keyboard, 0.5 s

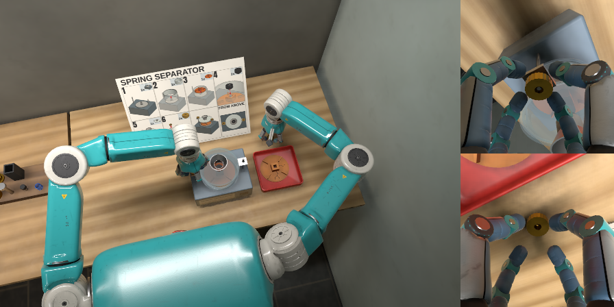R 140 1203 603, 0 100 0, -52 0 85, 36, tips 0 -25 123, 24 0 123, 0 25 123, -24 0 123. L -123 1083 420, 0 100 0, -45 0 90, 34, tips 0 24 122, 24 0 123, 0 -24 123, -24 0 123. Base. Camera 1246, -1 92 40, 100 1 0

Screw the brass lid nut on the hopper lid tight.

L> r1 q46 x1
